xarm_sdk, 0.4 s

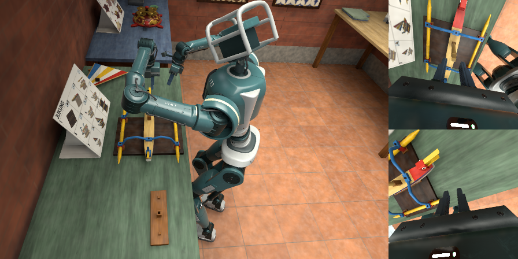R 421 -200 162, 23 24 -94, 25 -95 -18, 19. L 425 54 293, 0 0 -100, -90 -44 0, 30. Base. Camera -71 985 1062, 18 -69 -70, -94 -34 9
right.set_servo_cartesian([421.0, -200.1, 161.9, -169.3, -16.4, 11.8])
right.set_gripper_position(146)
left.set_servo_cartesian([424.7, 54.1, 292.5, -179.9, -0.1, -64.0])
left.set_gripper_position(230)
base.move(0.0, 0.0, 0.0)

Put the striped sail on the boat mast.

right.set_servo_cartesian([440.8, -213.5, 169.9, -160.0, -14.1, -6.0])
left.set_servo_cartesian([421.8, 84.7, 306.4, -180.1, -0.1, -64.0])
